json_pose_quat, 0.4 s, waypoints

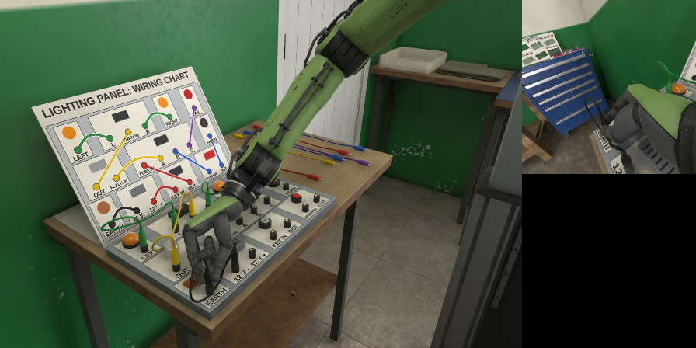R 358 -424 873, 51 55 -67, 74 -67 2, 0, tips 18 38 124, 16 59 126, 7 45 62, -10 43 55. Camera 707 -44 1332, -70 -54 -47, -62 78 1
{"arm": {"position": [0.358, -0.424, 0.873], "rotation": [0.159, -0.833, -0.375, -0.376], "gripper": 0.000, "thumb": [0.018, 0.038, 0.124], "index": [0.016, 0.059, 0.126], "middle": [0.007, 0.045, 0.062], "ring": [-0.010, 0.043, 0.055]}}

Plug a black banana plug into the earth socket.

{"arm": {"position": [0.356, -0.424, 0.873], "rotation": [0.160, -0.833, -0.379, -0.371], "thumb": [0.018, 0.065, 0.111], "index": [0.021, 0.028, 0.112], "ring": [-0.010, 0.042, 0.056]}}
